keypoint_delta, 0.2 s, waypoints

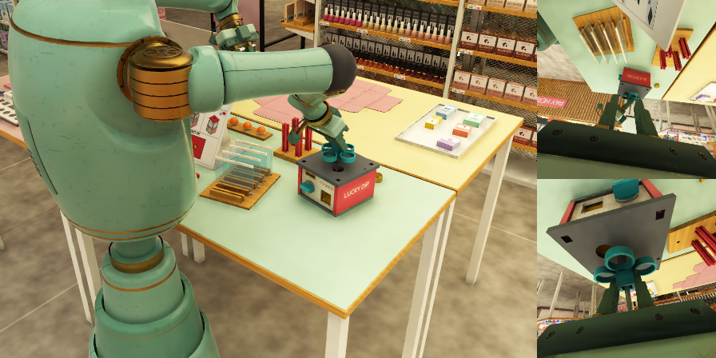R 183 664 1271, 45 81 38, -64 0 77, 26. L -51 526 1461, 39 79 -47, 77 0 64, 28. Base. Camera 831, 0 52 85, 100 0 0

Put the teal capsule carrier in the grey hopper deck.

R500507498494499510507499494 L500500500 B500500500
